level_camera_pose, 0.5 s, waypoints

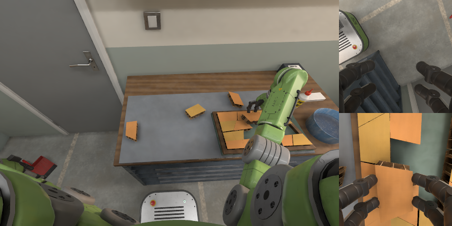R 439 616 393, 0 100 1, 13 1 -99, 45, tips 18 -32 146, 18 30 146, -18 31 146, -18 -32 146. L -534 598 101, 0 100 0, -90 0 44, 56, tips 18 36 146, 18 -36 146, -18 -36 147, -18 37 147. Base. Head -3 56. Camera 717, 0 83 56, 100 0 0
R610654348500600501513501401045t500500500i500500500m500500500r500500500 L367650275500600500410500544056t500500500i500500500m500500500r500500500 B500500500 E500500

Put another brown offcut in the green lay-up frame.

R618654344500600500513500401031t500508498i500487497m500487497r500513497 L366650275500600500410500544056t500499500i500499500
